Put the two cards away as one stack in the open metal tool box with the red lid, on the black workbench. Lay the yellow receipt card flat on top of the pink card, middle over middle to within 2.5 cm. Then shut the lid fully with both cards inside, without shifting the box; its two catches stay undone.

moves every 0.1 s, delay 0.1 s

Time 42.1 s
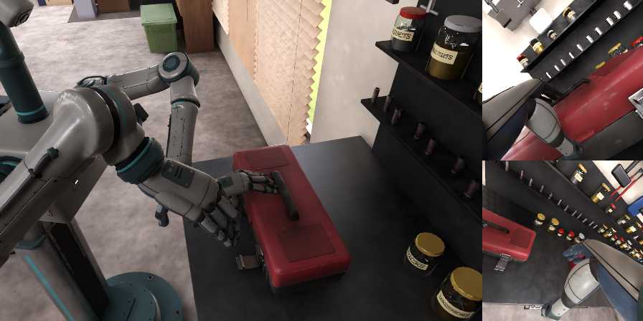C540 R485604338500600500599500486093t515490622i521603619m504605623r487605619l472601598e397607309 L512666406560578515424562481093t515509622i521398619m504396623r487396620l472399599e458607474

L507467503496500516500e495490520
L508464503496500516500e495490516
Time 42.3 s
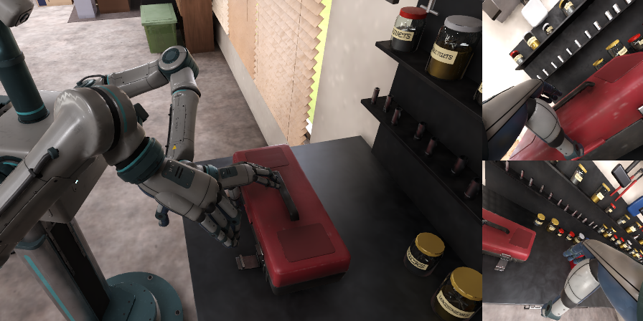C540 R485604338500600500599500486093t515490622i521603619m504605623r487605619l472601598e397607309 L512660407550585513417552480093t515510622i521397619m504395623r487395620l472399598e457605478

L508463502496500515500e496491511
L508462501496500515500e496492505
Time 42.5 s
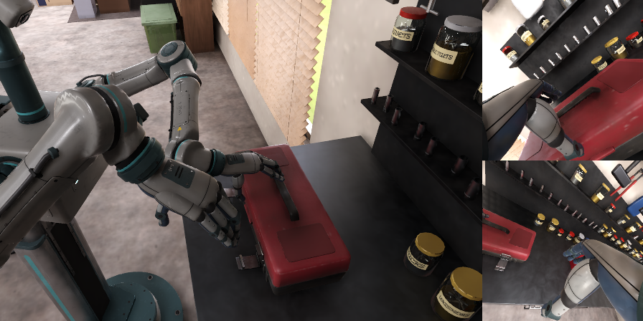C540 R485604338500600500599500486093t515490622i521603619m504605623r487605619l472601598e397607309 L514653407539591510411541478093t515510622i521397619m504395623r487395620l472399598e456603482

L507466500497500514500e497493500
L505470500497500512500e497494498
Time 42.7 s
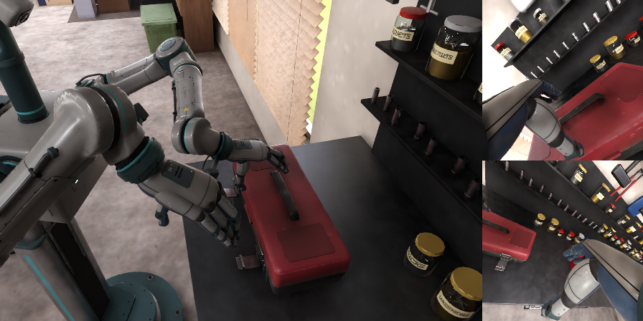C540 R485604338500600500599500486093t515490622i521603619m504605623r487605619l472601598e397607309 L515645407528596507407529477093t515510622i521397619m504395623r487395620l472399598e455601483

L503478500498500509500
L502486500498500506500
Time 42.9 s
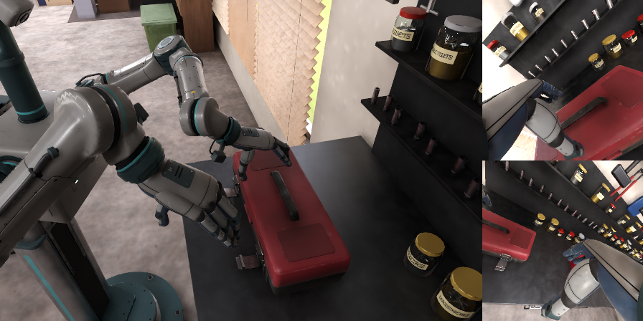C540 R485604338500600500599500486093t515490622i521603619m504605623r487605619l472601598e397607309 L516638407519598505405520477093t515510622i521397619m504395623r487395620l472399598e454599483

L501493500
hold
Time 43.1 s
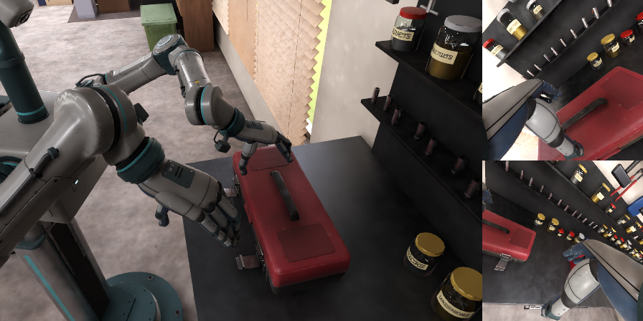C540 R485604338500600500599500486093t515490622i521603619m504605623r487605619l472601598e397607309 L516635407514599504404514477093t515510622i521397619m504395623r487395620l472399598e454599482

hold
hold
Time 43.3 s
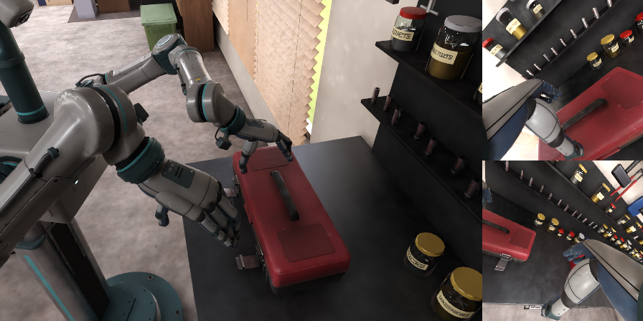C540 R485604338500600500599500486093t515490622i521603619m504605623r487605619l472601598e397607309 L516634407514599503404514477093t515510622i521397619m504395623r487395620l472399598e454598482

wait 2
L500499500
L500499499
hold
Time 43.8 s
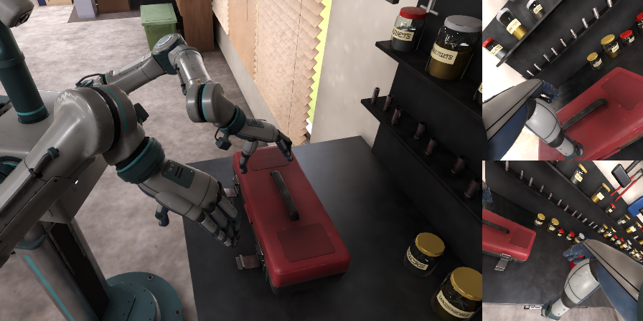C540 R485604338500600500599500486093t515490622i521603619m504605623r487605619l472601598e397607309 L516634407514599503404514476093t515510622i521397619m504395623r487395620l472399598e454598482

hold
hold
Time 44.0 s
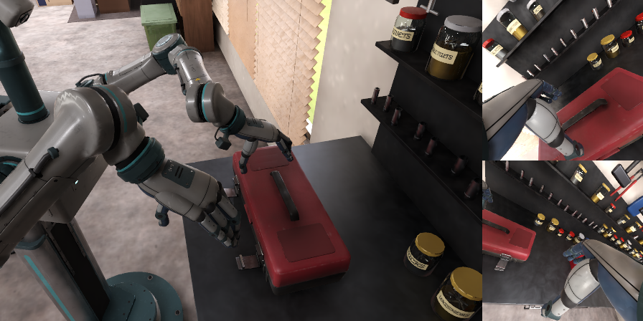C540 R485604338500600500599500486093t515490622i521603619m504605623r487605619l472601598e397607309 L516634407514599503404514476093t515510622i521397619m504395623r487395620l472399598e454598482

hold
hold
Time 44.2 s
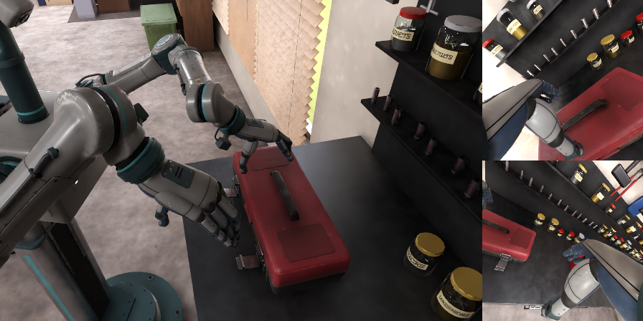C540 R485604338500600500599500486093t515490622i521603619m504605623r487605619l472601598e397607309 L516634407514599503404514476093t515510622i521397619m504395623r487395620l472399598e454598482

hold
hold
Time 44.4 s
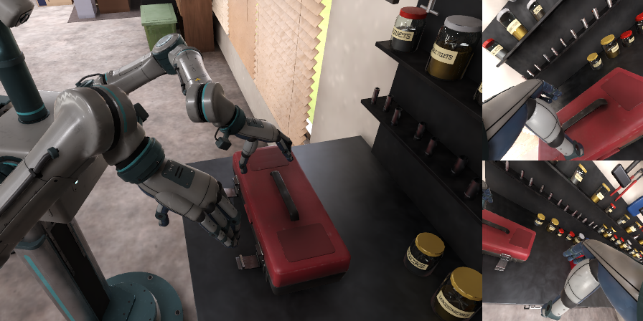C540 R485604338500600500599500486093t515490622i521603619m504605623r487605619l472601598e397607309 L516634407514599503404514476093t515510622i521397619m504395623r487395620l472399598e454598482

hold
hold
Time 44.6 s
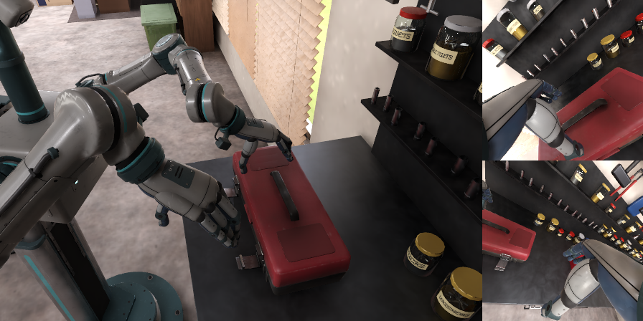C540 R485604338500600500599500486093t515490622i521603619m504605623r487605619l472601598e397607309 L516634407514599503404514476093t515510622i521397619m504395623r487395620l472399598e454598482

done
